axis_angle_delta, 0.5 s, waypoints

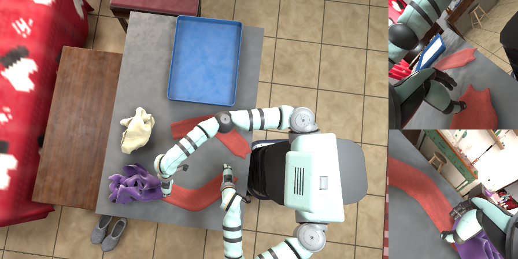R 698 27 838, 0 0 -100, 21 98 0, 37, tips 12 14 104, 18 64 105, 4 64 105. L 436 -12 839, 1 0 -100, 0 100 0, 38, tips 13 -14 104, 18 -65 106, 4 -64 105. Base. Camera 578 -80 2034, 0 -12 -99, -100 4 0

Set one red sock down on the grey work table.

right position: -0.1 0.1 -2.5; gripper: 3.8; thumb: 0.0 0.0 0.0; index: 0.0 0.1 0.0; middle: 0.0 0.0 0.0
left position: 0.1 0.4 -2.6; rotation: -0.75 0.66 0.00 0.2; gripper: 3.8; thumb: 0.0 0.0 0.0; index: 0.0 0.0 0.0; middle: 0.0 0.0 0.0
base: 0.0 0.0 0.0
